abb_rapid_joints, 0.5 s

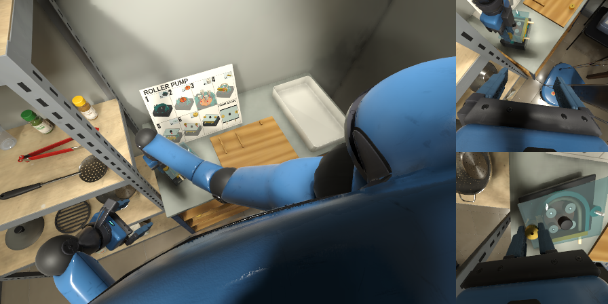R joints -29 27 62 0 -89 -162, 531 31 98, 0 0 -100, 19 -98 0, 26. L joints 14 -23 141 34 -102 107, 335 155 255, 32 -48 -82, -92 -36 -15, 94. Torso joints 845. Camera 86 -31 912, 41 -22 -88, -48 -88 0
T_ROB_R: MoveAbsJ [-28.7,26.9,62.4,0.1,-89.1,-162.4], vmax, fine, tool0;
T_ROB_R: g_MoveTo 26.4;
T_ROB_L: MoveAbsJ [13.9,-23.0,141.3,33.5,-102.4,106.6], vmax, fine, tool0;
T_ROB_L: g_MoveTo 94.0;
Set_torso [845.0];

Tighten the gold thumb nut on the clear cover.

T_ROB_R: MoveAbsJ [-28.9,26.7,62.6,-0.2,-89.1,-100.3], vmax, fine, tool0;
T_ROB_R: g_MoveTo 16.6;
T_ROB_L: MoveAbsJ [14.1,-23.0,141.3,33.6,-102.5,106.5], vmax, fine, tool0;
